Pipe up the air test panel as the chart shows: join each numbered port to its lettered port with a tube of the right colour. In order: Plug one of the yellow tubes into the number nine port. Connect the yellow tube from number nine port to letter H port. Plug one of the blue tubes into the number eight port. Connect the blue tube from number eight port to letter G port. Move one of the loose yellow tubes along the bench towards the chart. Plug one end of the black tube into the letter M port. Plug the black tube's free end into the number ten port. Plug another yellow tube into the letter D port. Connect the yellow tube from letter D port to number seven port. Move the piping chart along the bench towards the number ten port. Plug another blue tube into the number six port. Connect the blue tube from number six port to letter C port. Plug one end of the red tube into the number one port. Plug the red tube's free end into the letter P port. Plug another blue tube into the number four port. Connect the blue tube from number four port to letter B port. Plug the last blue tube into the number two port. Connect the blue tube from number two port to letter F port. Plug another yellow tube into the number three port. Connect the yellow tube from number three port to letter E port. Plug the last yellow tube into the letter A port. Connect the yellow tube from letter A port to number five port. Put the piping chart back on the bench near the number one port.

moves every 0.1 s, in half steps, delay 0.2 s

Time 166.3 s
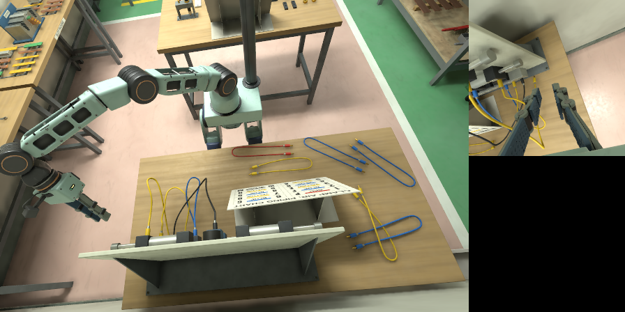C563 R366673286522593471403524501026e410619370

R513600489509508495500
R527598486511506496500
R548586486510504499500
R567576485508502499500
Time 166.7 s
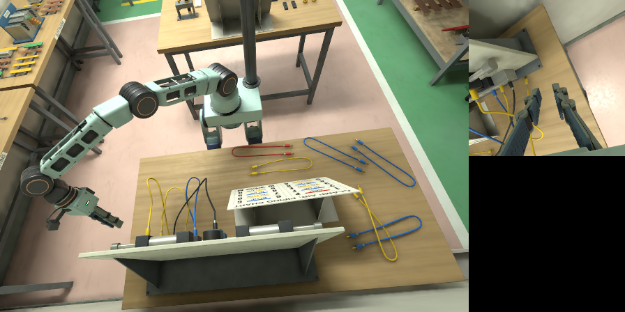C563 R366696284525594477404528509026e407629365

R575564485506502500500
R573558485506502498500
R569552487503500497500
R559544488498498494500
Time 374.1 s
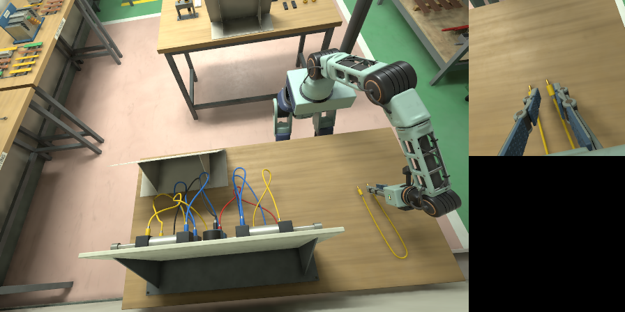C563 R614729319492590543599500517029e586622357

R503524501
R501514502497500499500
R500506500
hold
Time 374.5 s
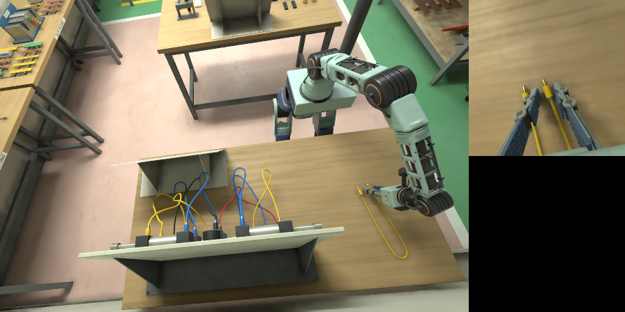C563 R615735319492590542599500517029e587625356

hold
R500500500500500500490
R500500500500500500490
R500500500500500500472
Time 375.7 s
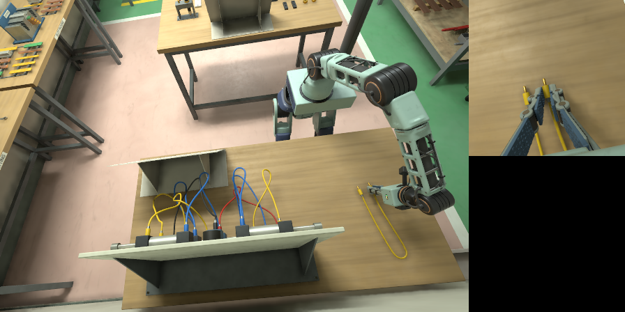C563 R615732319493591541599500517013e587623357

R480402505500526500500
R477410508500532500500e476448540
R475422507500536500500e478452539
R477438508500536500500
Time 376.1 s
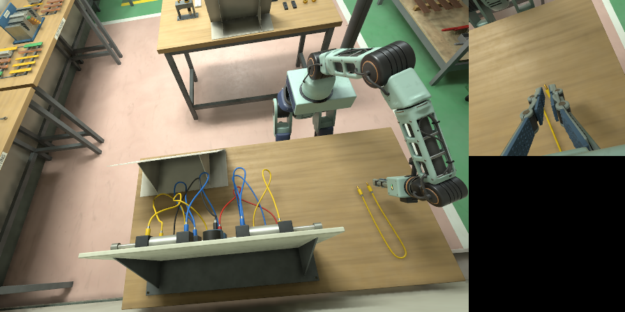C563 R612712320500591541600500501008e582612364

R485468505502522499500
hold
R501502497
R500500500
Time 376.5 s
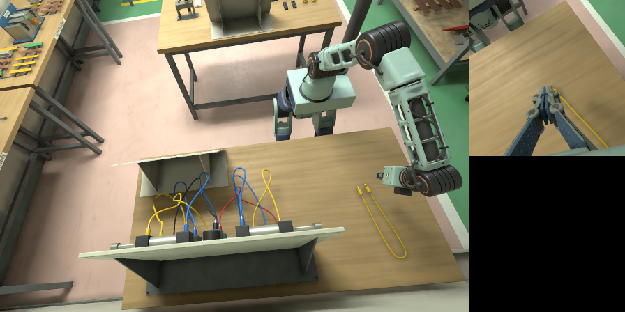C563 R608701322508592539598499481000e577603371

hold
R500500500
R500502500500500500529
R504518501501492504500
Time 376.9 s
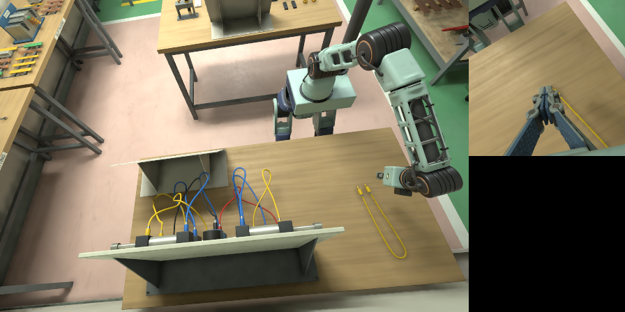C563 R608701322508591540598499481000e577604371

R511538502502482506500
R521560499500474506500
R521570495498470505500
R518568492497468499500
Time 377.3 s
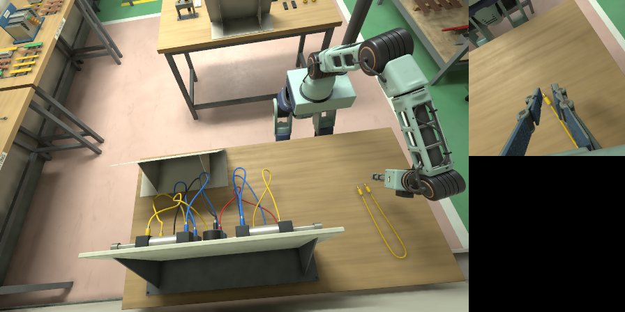C563 R610707322502591541599502490028e579606369

R509560489498472494500
R501550491498480494500
R501544496499488496500
R501528497499494498500
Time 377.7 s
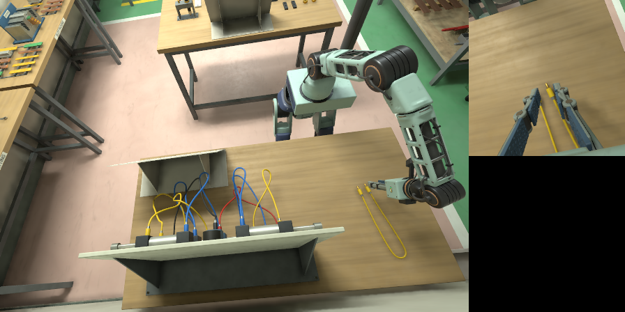C563 R613721320494592540599501512029e584614362

R502510499
hold
hold
R500516500502500499500
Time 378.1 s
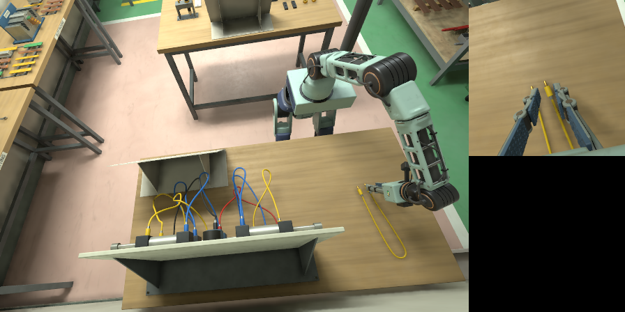C563 R613726319493592539599500516029e584618360

R500532500506498500500
R500538500
R503536501
R501528502500500500500
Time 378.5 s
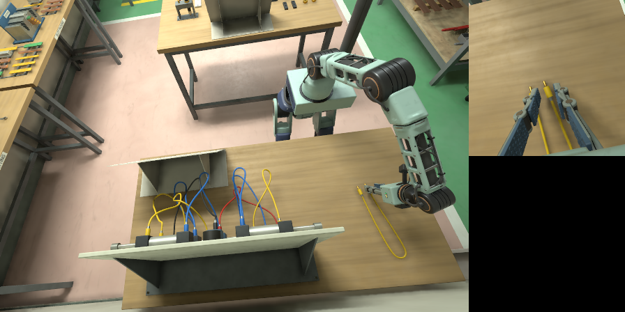C563 R613730319493591542599500517029e585620358

R500522500
R499512498
hold
hold
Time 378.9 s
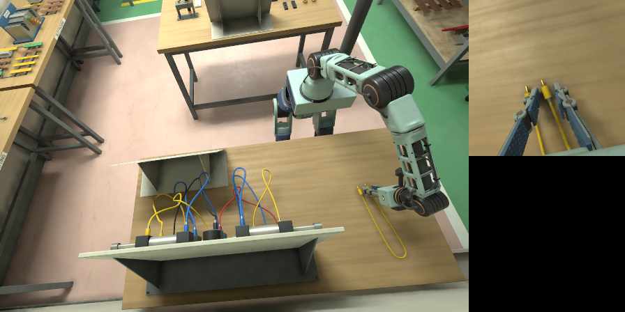C563 R613736320493590542599500517029e585624356

R500502500500500500471
hold
hold
R501500502
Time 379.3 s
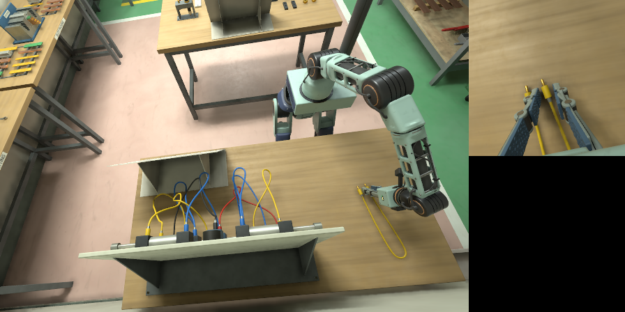C563 R613736320493590542599500517023e585625356

hold
hold
R500496500
R500472500
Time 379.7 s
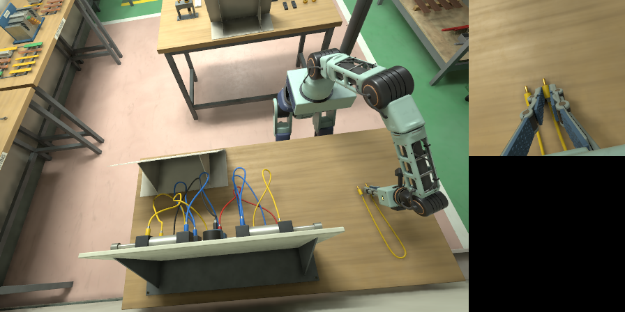C563 R613736320493590542599500517013e585624356

R497446499500504500500e498470518
R494420500500508500500e493456528
R491408503500514500500
R485404505500524500500
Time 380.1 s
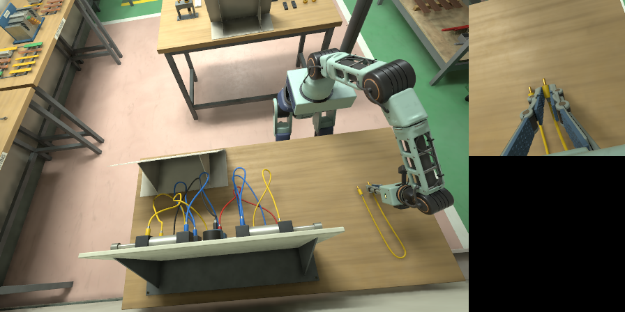C563 R613728320494591542599500515013e585621358

R481408506500532500500
R477418508500536500500
R477434508500538500500
R477446508498538501500
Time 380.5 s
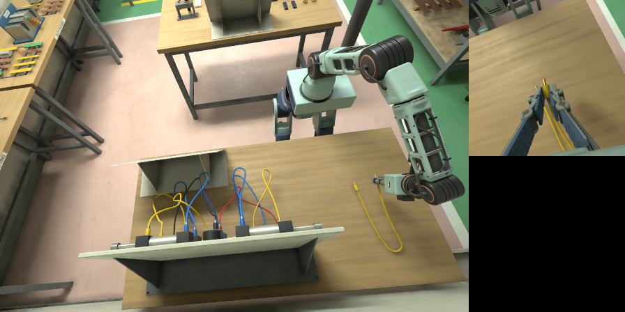C563 R609708321502591541600500495013e580609366

R475454508498538501500
R475458508498538501500
R477462506500536500500
R476466504501536502500
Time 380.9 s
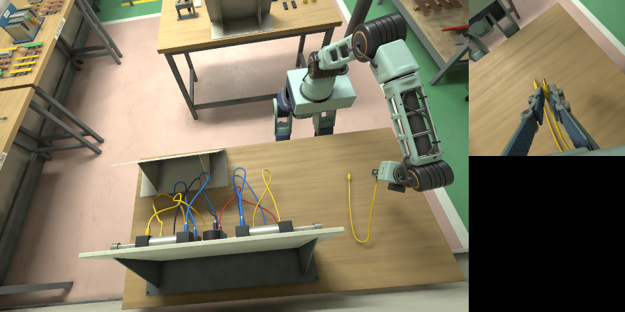C563 R604696323514592537594499467013e574600375

R473468503501538502500
R472470503500538500500
R472470503500536500500
R473472501500536500500
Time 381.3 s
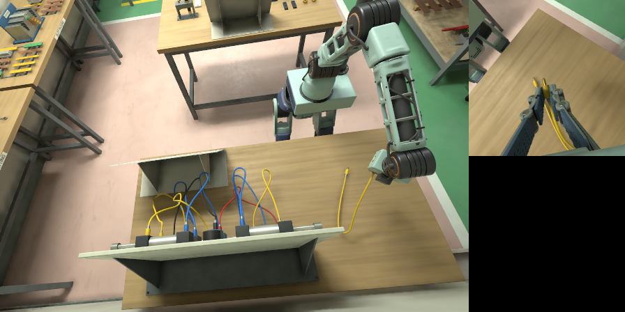C563 R599690324522592532583500445013e570594382

R470474500501536502500
R468476498501536502500
R469478496500536500500
R467478496500538500500
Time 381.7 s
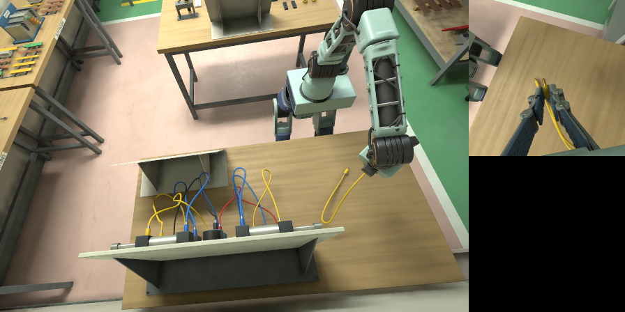C563 R592683324531592524562500422013e567590389

R467478496500538500500
R466480495498538501500
R466482495500538500500
R466480495500536500500
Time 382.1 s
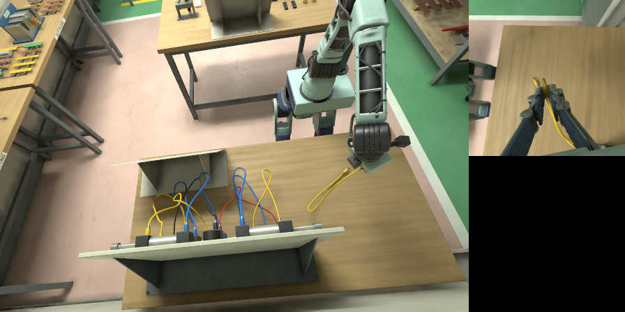C563 R585678323537592514537499407013e565587396

R466482493500538500500
R466484493500538500500
R464484493500536500500
R464484493500536500500
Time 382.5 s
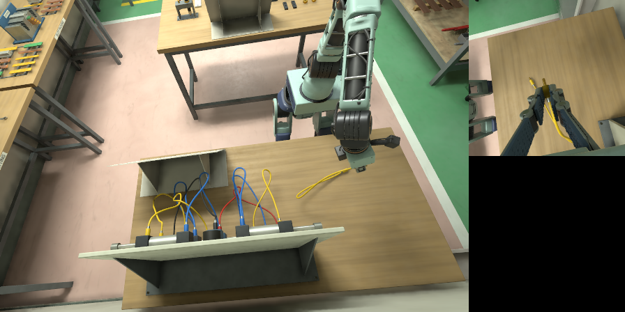C563 R578674322539592503509499400013e564585402

R465484491499538498500
R462484488499538498500
R461488490500536500500
R460488488498536501500
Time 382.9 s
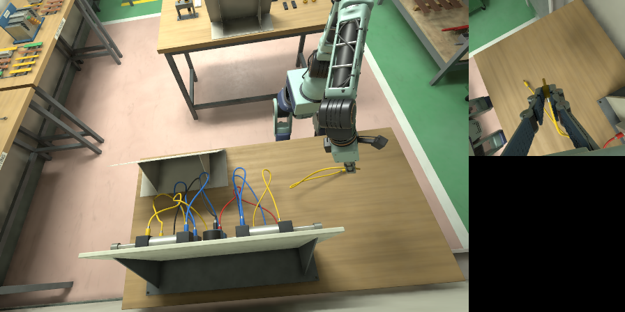C563 R570671320540591491481499402013e564583407

R462486488498538501500
R457486485498538501500
R456488483500536500500
R454490482501538502500
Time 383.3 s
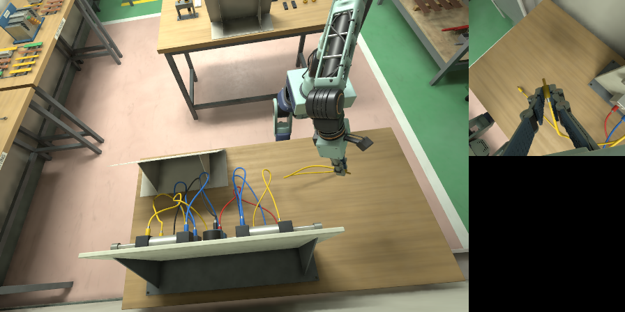C563 R561668317536591479454498411013e564582411

R450490479499538503500
R448490478499538503500
R445492475499538503500
R442494471499538503500
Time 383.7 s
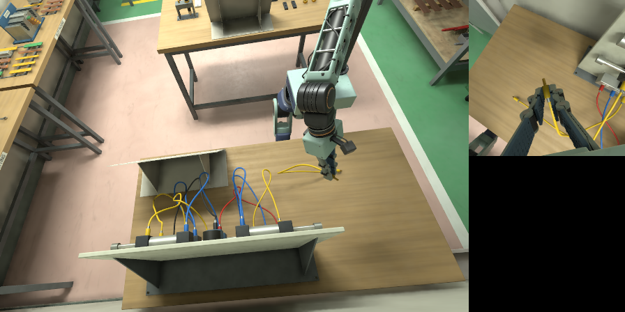C563 R551666313528591470431497427013e563581413

R439496470499538503500
R433496466499538503500
R429498461499536504500
R428500457499536504500
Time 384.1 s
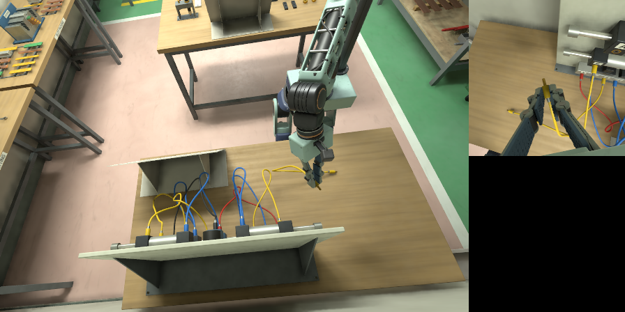C563 R538664307517591463413496450013e562582411

R428500455499538504500
R434500455498534505500
R441500452496530506500e500518456
R455502456495524504500
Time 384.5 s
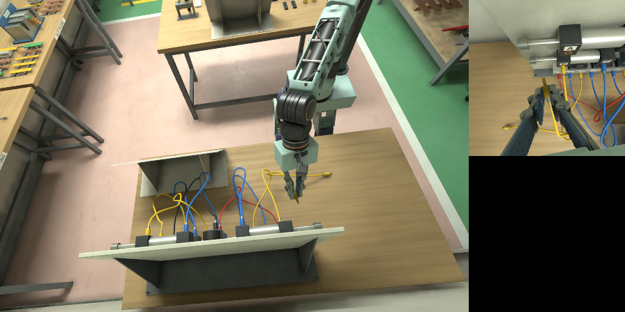C563 R522664298504592460403494475013e560585403

R472502463495516504500
R484502478497508503500
hold
hold
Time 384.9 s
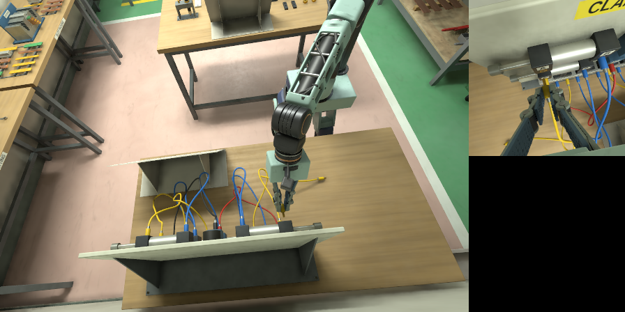C563 R514665289496590457401491491013e559588394

hold
hold
hold
R502502493500504500500
R502502487500508500500
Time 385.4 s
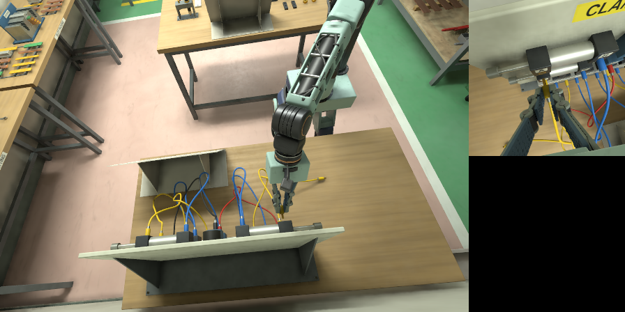C563 R513665288495590457401491491013e559589394

R502502487
R501500489
R501500489
R502500487
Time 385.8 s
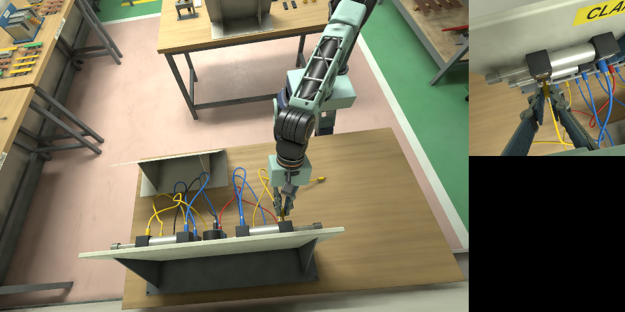C563 R514665286494590457401491495013e560589392

R502498482
R502498476
R502496470
R504494467497500499500
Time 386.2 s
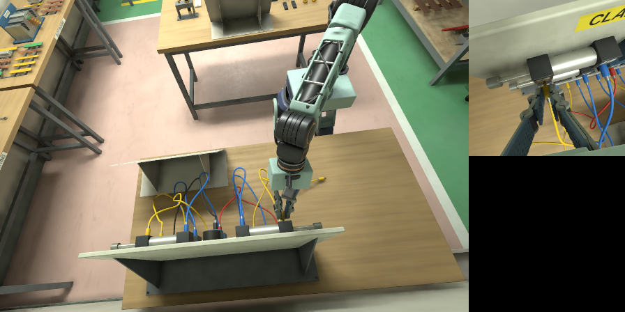C563 R514665284494591458401491495013e560591390

R502494470
hold
R501498489
R500500500
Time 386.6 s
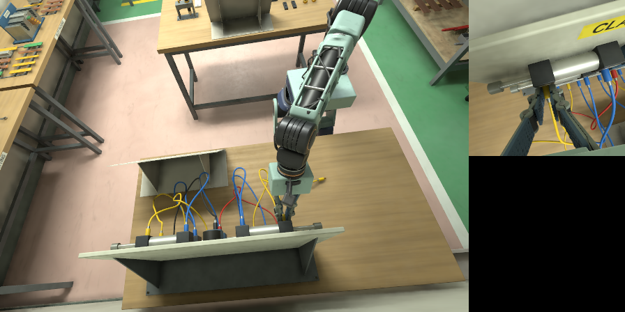C563 R514665282495592460400492494013e559593386

R499502504
R499500504
hold
hold
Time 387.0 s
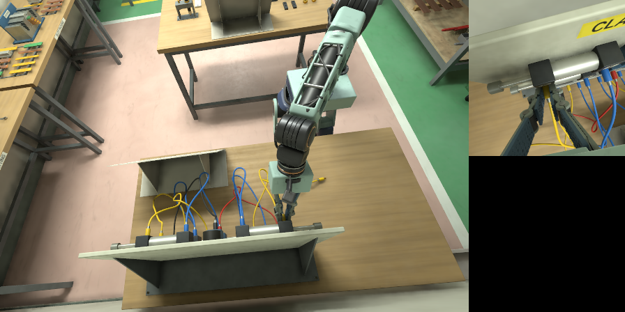C563 R514665282495590457401491495013e559591388

hold
R499500504500500500513
hold
hold
hold
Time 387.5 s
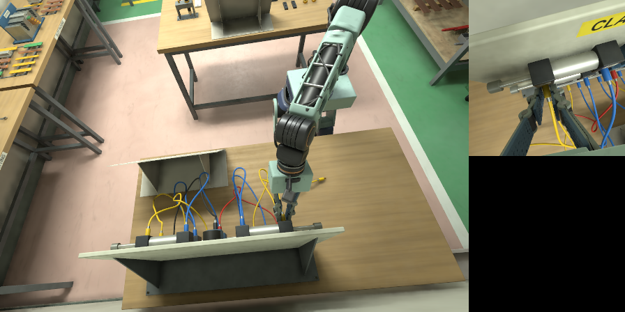C563 R514665282495590457401491494021e559591389

R506496504500496500500
R518486517500484500500
R531478529502474499500
R540478537502466499500
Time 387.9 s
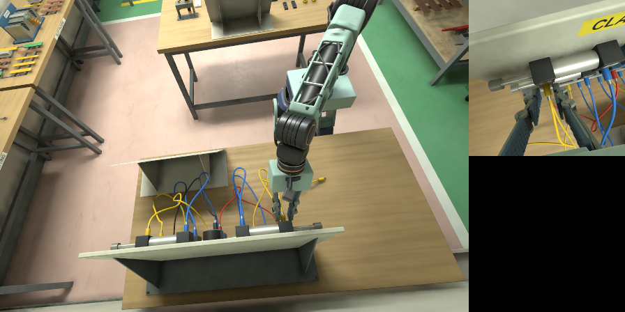C563 R515664283496590457401491492026e559591389

R547484539504462499500
R550490536504462499500
R552498533506462498500
R552506533506462498500
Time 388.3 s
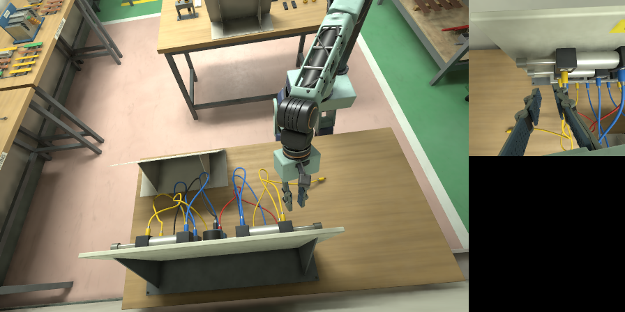C563 R524660291507591459406492467026e559587396

R553510531505462496500
R555512530508462497500
R556514527508462497500
R556518527506462500500
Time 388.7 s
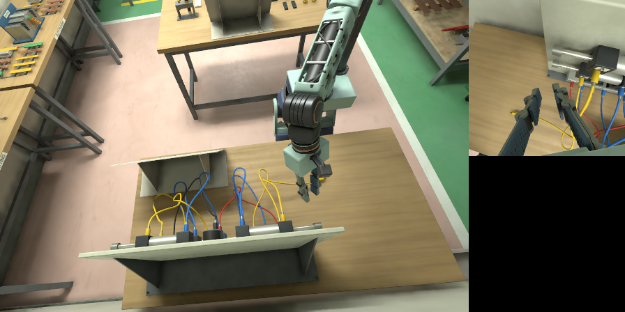C563 R536662298519592466419495441026e559586400

R561520530506462500500
R566520532506464500500
R565528535506464500500
R548548534504466501500
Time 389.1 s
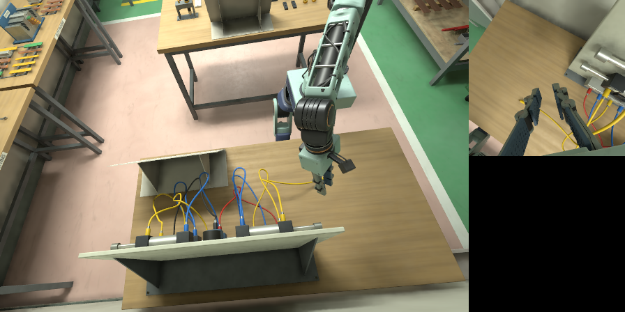C563 R548666304527594477439497421026e560585401

R528568533501468502500
R510582530501466502500
R504588530501464504500
R505594532499462504500
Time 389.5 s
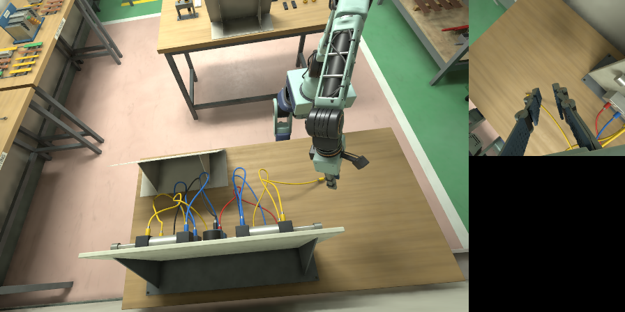C563 R558678312530594486462498408026e562585402

R507598540499462504500
R509594544501464504500
R512588549503464503500
R518576553501462504500
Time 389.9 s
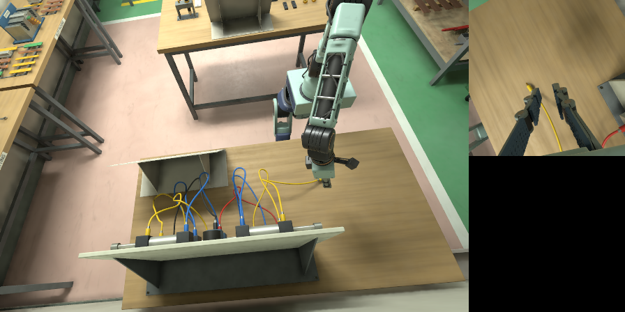C563 R559699319530595495489498401026e559587396

R520568552499464504500
R517564543499468504500
R512562530501474504500
R507556514501482502500e502518468
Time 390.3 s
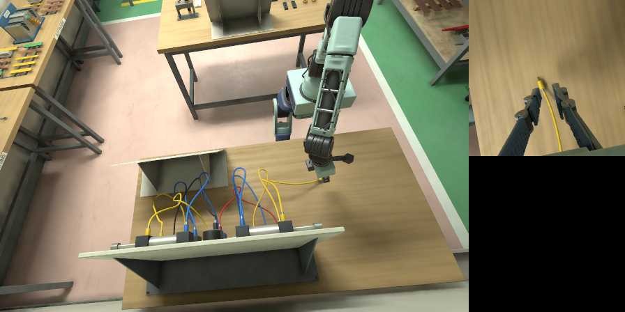C563 R563715330528596503517499401026e558590392

R504542505501490502500
R501520502
R500504500500498500500
R500498500
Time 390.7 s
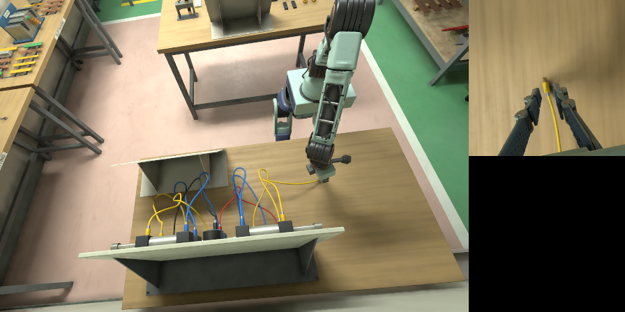C563 R564726333525596508528500404026e558593386

hold
R500506500
R501518504
R502528506499500503500
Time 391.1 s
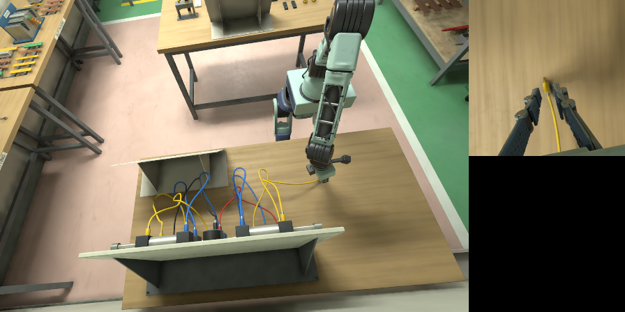C563 R564726333526596508529500404026e558593385

R501532504
R503530501
R500524500
R501516502
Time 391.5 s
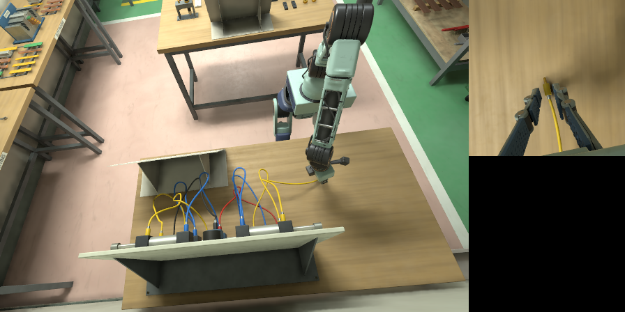C563 R564732334525597507529500404026e557595383

R500508500
hold
hold
R500498500500500500474
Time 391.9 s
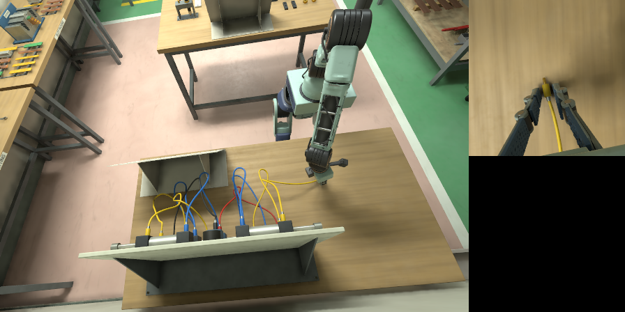C563 R564735334525597507529500404026e556597380

hold
R500500500
hold
R500498500
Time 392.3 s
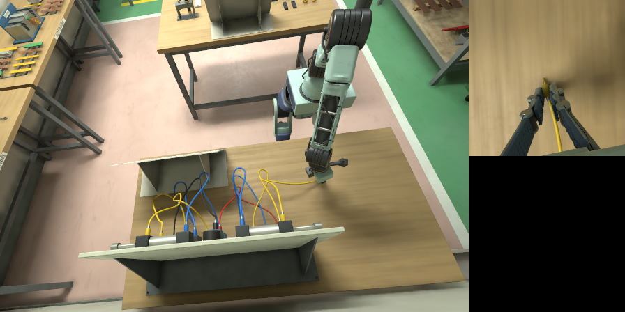C563 R564735334525597507529500404014e556597380

R500480500
R498454501500502500500
R494426500501508497500
R490410501502512493500
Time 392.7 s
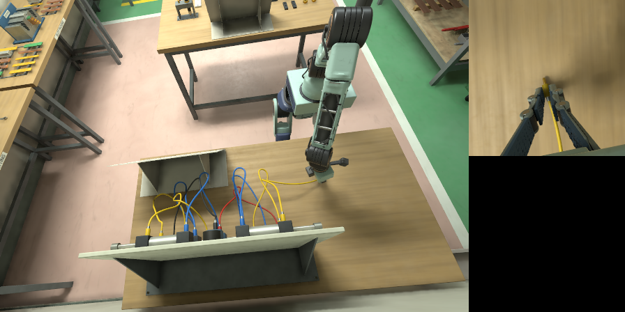C563 R564732334525597507529499404013e557596381

R482402502502520489500
R478398503504526486500
R468402500501532485500
R461408497499534485500
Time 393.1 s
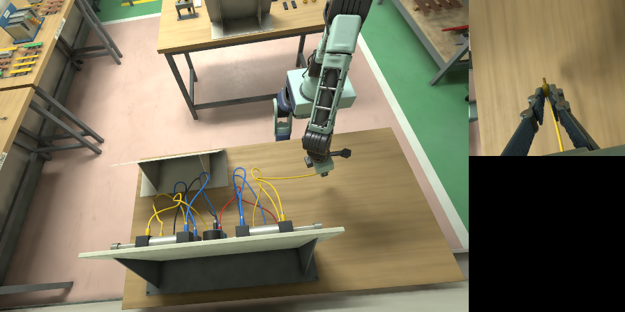C563 R561712334530595504517499401013e558589393

R453416493498536488500
R448424490497536492500
R445428487498536494500
R442430484496536495500
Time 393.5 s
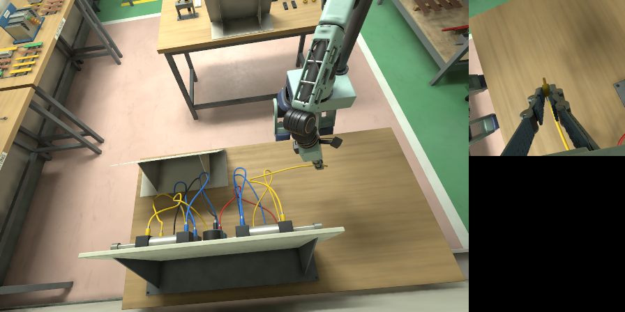C563 R552693334539592494491497400013e558584405

R439434483496536495500
R437436482495536498500
R434440480496538499500
R435444478496538499500
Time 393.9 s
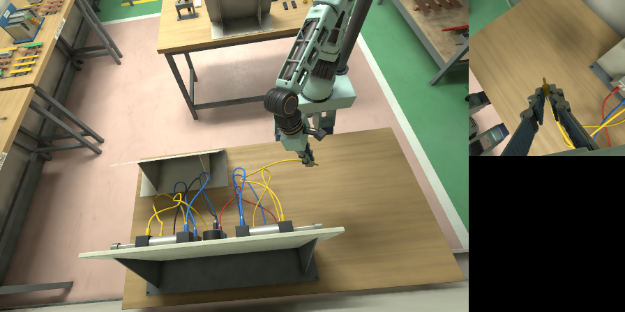C563 R539677330538590481464495407013e558582412

R430448475496536501500
R427452472496536501500
R426458470494538502500
R423464467494538502500
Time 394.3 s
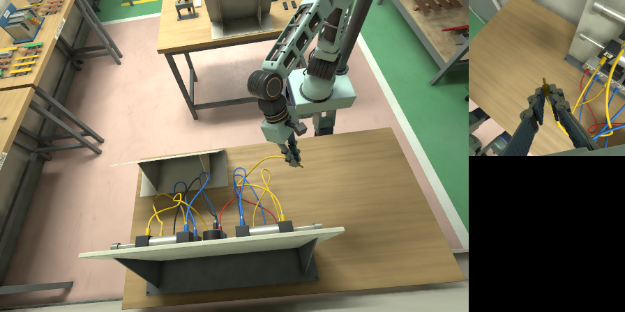C563 R525665325531590468440493420013e557582414

R417470463494538502500
R416478457495536504500
R412486452495536504500
R409494451495538504500
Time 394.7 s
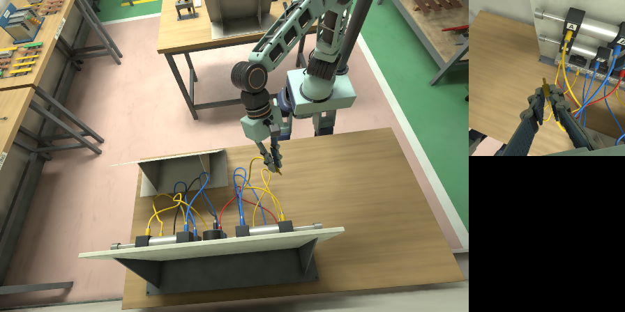C563 R507658318520588458420490441013e554583411

R410504446496538506500
R414516447498536505500
R422530446498536505500
R436544448498534505500
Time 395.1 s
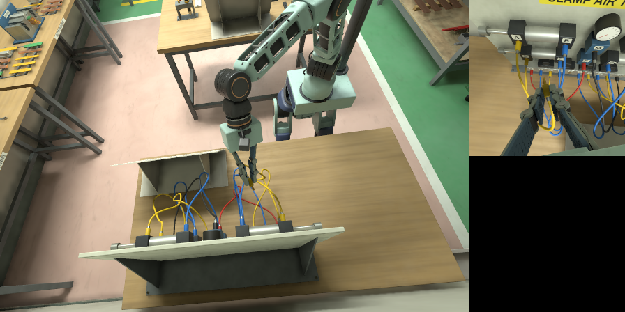C563 R488657307505588452407486465013e548587402

R451552456498530507500
R467554465499524504500
R485538480499514504500
R496516493
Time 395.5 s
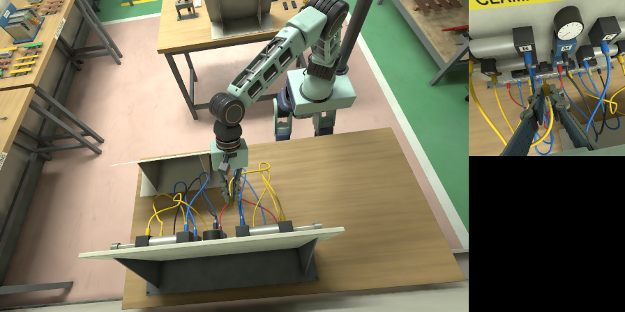C563 R475666297492587452402484488013e543593392

hold
hold
hold
hold
